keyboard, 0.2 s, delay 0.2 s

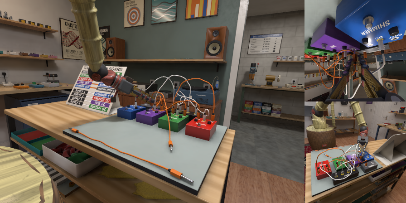R -4 148 763, 82 47 33, -38 0 93, 12. Camera 253, 1 20 98, 100 -4 0

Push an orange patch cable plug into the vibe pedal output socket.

> a1 f10 s1 x12
